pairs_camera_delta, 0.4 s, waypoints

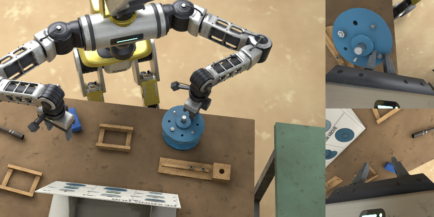R -341 76 1712, -6 53 85, -87 -44 22, 65. L 113 19 1857, -6 53 84, 51 -71 48, 20. Base. Camera 2466, 6 -53 -84

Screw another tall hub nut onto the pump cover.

R: position x=+0 y=+0 z=+0 | L: position x=+0 y=+0 z=-1 rotation rx=+3.5 ry=-27.9 rz=-44.5 | base forward=+0 left=+0 turn_left=+0.0
